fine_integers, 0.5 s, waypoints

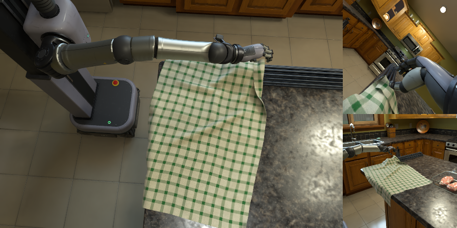R 808 -83 1016, 57 13 -81, 80 13 59, 31, tips 13 18 104, 18 61 105, 3 61 105, -10 61 102. Camera 519 -581 1767, -2 32 -95, 100 7 0
80816,-8330,101605,17184,20557,6945,3057,1255,1775,10431,1751,6123,10481,324,6060,10480,-1041,6113,10195

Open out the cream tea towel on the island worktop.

79400,-26269,101150,19448,16707,6201,3050,1245,1787,10431,1754,6104,10478,322,6053,10483,-1037,6120,10191
